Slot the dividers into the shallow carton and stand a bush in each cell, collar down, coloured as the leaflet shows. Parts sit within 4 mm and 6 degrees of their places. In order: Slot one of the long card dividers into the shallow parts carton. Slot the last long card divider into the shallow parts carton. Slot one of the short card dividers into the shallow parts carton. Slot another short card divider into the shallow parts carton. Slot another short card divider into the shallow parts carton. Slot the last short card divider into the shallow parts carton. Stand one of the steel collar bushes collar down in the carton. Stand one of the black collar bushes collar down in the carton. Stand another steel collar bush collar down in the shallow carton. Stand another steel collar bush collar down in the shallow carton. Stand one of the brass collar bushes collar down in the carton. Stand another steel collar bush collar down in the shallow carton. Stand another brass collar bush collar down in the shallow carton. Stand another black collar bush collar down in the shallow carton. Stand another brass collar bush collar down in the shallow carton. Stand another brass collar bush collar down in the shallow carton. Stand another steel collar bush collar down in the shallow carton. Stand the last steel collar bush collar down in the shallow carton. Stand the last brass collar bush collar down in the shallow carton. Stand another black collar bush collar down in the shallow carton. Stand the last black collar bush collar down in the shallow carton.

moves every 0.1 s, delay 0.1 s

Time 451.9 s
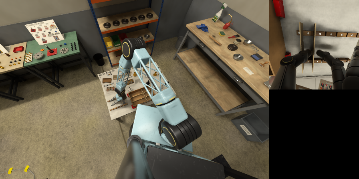C565 R461772344492600497407491464015t500480676i530625657m500518678r470625657e502594363 E513565

Rt500505500m500495500
Rm500495500
Rt500505500m500495500
Rt500505500m500495500
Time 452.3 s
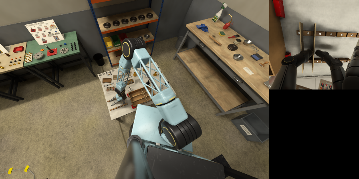C565 R461772344492600497407491464006t500484676i530625657m500513678r470625657e502594363 E513565

Rt500505500m500495500
Rt500505500m500495500
Rt500504498i500499501m500493497r500499501
Rt500513493i500494505m500477488r500494505
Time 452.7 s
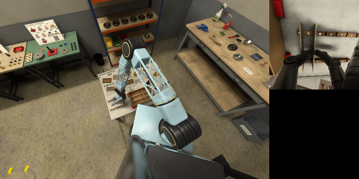C565 R461772344492600497407491464000t500487676i530625657m500510679r470625657e502594363 E513565

Rt500522487i500493506m500464477r500493506
Rt500526486i500493506m500461474r500493506
Ri500492506r500492506
Ri500492506m500461475r500492506
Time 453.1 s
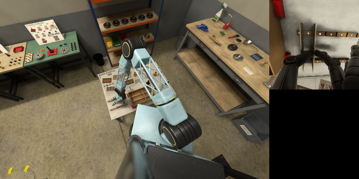C565 R461772344492600497407491464000t500489675i530617664m500508677r470617663e502594363 E513565

Ri500492506r500492506
Ri500492505r500492505
Ri500508494r500508494
Ri500513490r500513490
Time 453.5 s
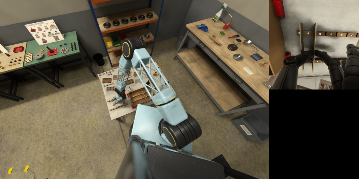C565 R461772344492600497407491464000t500489675i530609669m500508677r470609669e502594363 E513565

Ri500515489r500514489
Ri500510491r500510491
hold
Ri500504496
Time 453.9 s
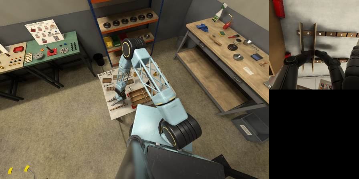C565 R461772344492600497407491464000t500489675i530623659m500508677r470625657e502594363 E513565

Ri500506495
hold
hold
hold
